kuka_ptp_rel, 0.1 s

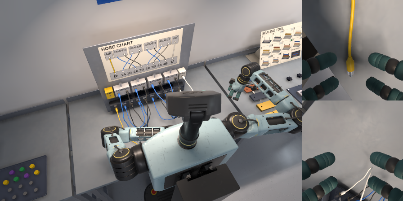R joints 101 109 -94 119 95 -91 -130, 332 -460 221, 9 12 -99, -76 65 0, 40, tips 19 -28 112, 19 28 113, -19 28 112, -19 -28 112. L joints 54 15 -100 125 50 -95 -95, 203 -8 37, 1 2 -100, 90 -44 0, 35, tips 19 25 110, 19 -26 110, -19 -26 110, -19 25 110. Torso joints 787. Base. Camera -186 193 1115, 58 -17 -80, -33 -94 -4

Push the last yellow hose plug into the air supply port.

R: GRIP(39.5)
L: PTP_REL {A1 -0.47, A2 0.05, A3 -0.87, A4 -1.03, A5 -0.92, A6 1.10, A7 -0.28}
L: GRIP(27.9)
L: SET_index({index_x 0.0, index_y 1.6, index_z 0.4})
L: SET_middle({middle_x 0.0, middle_y 1.8, middle_z 0.2})
L: SET_ring({ring_x 0.0, ring_y -1.6, ring_z 0.3})
